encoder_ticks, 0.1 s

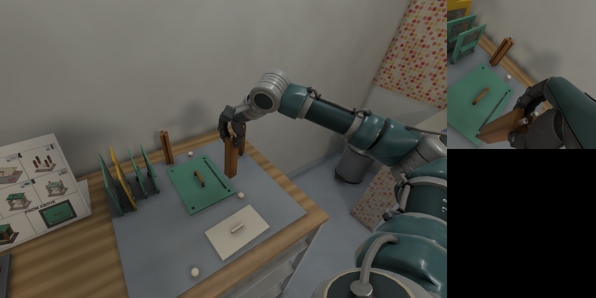R joints 47 81 -38 110 72 -67 25, 515 -363 270, 0 0 -100, 100 5 0, 24, tips 15 26 124, 24 65 125, 7 65 125, -10 43 56, -22 41 51. Torso joints 789. Base. Head -35 41. Camera 122 -55 669, 62 -44 -65, -58 -82 0
2587,2971,1614,3305,2872,1287,2329,24,15,26,124,24,65,125,7,65,125,-10,43,56,-22,41,51,789,0,0,2048,1645,2510

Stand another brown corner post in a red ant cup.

2582,2973,1616,3312,2905,1302,2276,9,18,56,113,22,50,120,6,49,118,-10,43,55,-21,41,51,789,0,0,2048,1646,2510
